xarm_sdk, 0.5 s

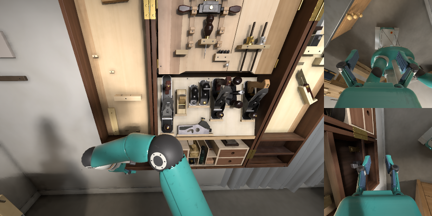R 499 -244 1030, 0 -62 -79, -60 63 -49, 40. L 415 197 1230, 0 0 -100, 0 -100 0, 96. Camera 125 -67 1540, 63 -66 -42, -73 -69 0
right.set_servo_cartesian([499.4, -244.1, 1029.9, -148.0, -21.8, -149.7])
right.set_gripper_position(350)
left.set_servo_cartesian([414.6, 197.0, 1230.1, -180.0, 0.1, 0.0])
left.set_gripper_position(850)

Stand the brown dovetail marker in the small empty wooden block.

right.set_servo_cartesian([495.5, -270.4, 1012.9, -131.8, -44.6, -135.9])
left.set_servo_cartesian([414.5, 197.1, 1230.2, -180.0, 0.0, 0.0])
